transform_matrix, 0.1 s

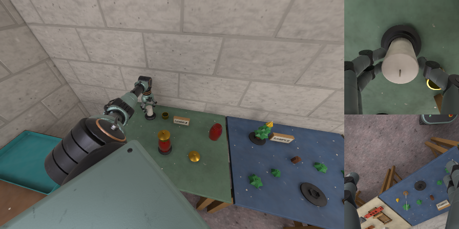R 342 -462 498, 0 0 -100, 0 100 0, 126, tips 0 -75 146, 12 74 147, -12 74 147. L 440 678 80, -1 1 -100, 99 -15 -2, 45, tips 0 31 145, 12 -31 146, -12 -31 147. Base. Head 47 47. Camera 107 60 740, 46 51 -73, 74 -68 0
right matrix: -1.000 0.000 -0.002 0.342 0.000 1.000 0.000 -0.462 0.002 0.000 -1.000 0.498; gripper: 0.126; thumb: 0.000 -0.075 0.146; index: 0.012 0.074 0.147; middle: -0.012 0.074 0.147
left matrix: 0.145 0.989 -0.013 0.440 0.989 -0.145 0.013 0.678 0.011 -0.015 -1.000 0.080; gripper: 0.045; thumb: 0.000 0.031 0.145; index: 0.012 -0.031 0.146; middle: -0.012 -0.031 0.147
base: 0.000 0.000 0.000
head: 0.829 0.813

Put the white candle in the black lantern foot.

right matrix: -1.000 0.000 -0.001 0.342 0.000 1.000 0.000 -0.462 0.001 0.000 -1.000 0.498
left matrix: 0.149 0.989 -0.014 0.440 0.989 -0.149 0.013 0.678 0.010 -0.016 -1.000 0.097; gripper: 0.070; thumb: 0.000 0.047 0.145; index: 0.012 -0.047 0.146; middle: -0.012 -0.046 0.147
head: 0.827 0.812
